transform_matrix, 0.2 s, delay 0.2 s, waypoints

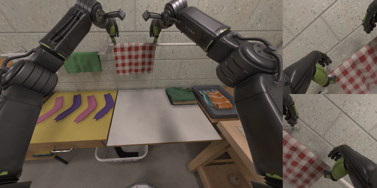R 752 -70 488, 47 10 -88, 86 19 48, 46, tips 15 16 124, 21 77 125, 4 78 125, -13 78 122, -27 80 110. L 737 148 491, 48 -3 -88, -87 7 -48, 46, tips 15 -17 124, 21 -77 125, 4 -78 125, -13 -78 121, -28 -80 110. Base. Head 0 40. Camera 111 0 600, 76 0 -64, 0 -100 0
right matrix: -0.211 0.856 0.472 0.752 0.977 0.186 0.100 -0.070 -0.002 0.483 -0.876 0.488; gripper: 0.046; thumb: 0.015 0.016 0.124; index: 0.021 0.077 0.125; middle: 0.004 0.078 0.125; ring: -0.013 0.078 0.122; little: -0.027 0.080 0.110
left matrix: -0.075 -0.873 0.482 0.737 -0.997 0.067 -0.035 0.148 -0.002 -0.483 -0.876 0.491; gripper: 0.046; thumb: 0.015 -0.017 0.124; index: 0.021 -0.077 0.125; middle: 0.004 -0.078 0.125; ring: -0.013 -0.078 0.121; little: -0.028 -0.080 0.110
base: 0.000 0.000 0.000
head: -0.001 0.697

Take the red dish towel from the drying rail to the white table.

right matrix: -0.210 0.856 0.472 0.754 0.978 0.185 0.100 -0.070 -0.002 0.483 -0.876 0.488; thumb: 0.015 0.015 0.124; index: 0.021 0.078 0.125; ring: -0.013 0.079 0.122
left matrix: -0.075 -0.873 0.482 0.737 -0.997 0.067 -0.034 0.147 -0.002 -0.483 -0.875 0.490; ring: -0.013 -0.079 0.121; little: -0.028 -0.081 0.110
head: 0.000 0.698
